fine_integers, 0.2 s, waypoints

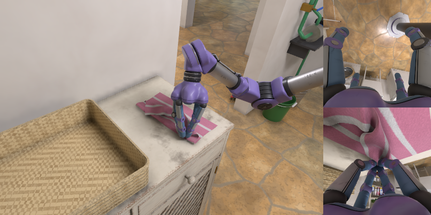R 615 -309 1030, 16 43 -89, -57 78 28, 4, tips 0 -14 180, 15 0 180, 1 10 183, -10 -1 184. L 329 363 1309, 0 0 -100, 0 -100 0, 195, tips 0 110 179, 110 0 179, 0 -110 179, -110 0 179. Camera 851 246 1632, -19 -74 -64, -98 22 4
61472,-30930,102988,-7968,26928,5460,402,0,-1404,18024,1480,43,18001,135,957,18345,-967,-149,18354,32854,36343,130867,31408,0,-8,19540,0,10978,17881,10986,0,17877,4,-10986,17877,-10987,-4,17877

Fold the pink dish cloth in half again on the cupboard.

60008,-30885,103920,-10137,25335,4880,0,0,1313,16172,-2192,7,15297,29,-2899,14927,3140,5,15044,32854,36355,130870,31413,1,-8,19540,0,10979,17881,10987,0,17877,4,-10987,17877,-10987,-4,17877
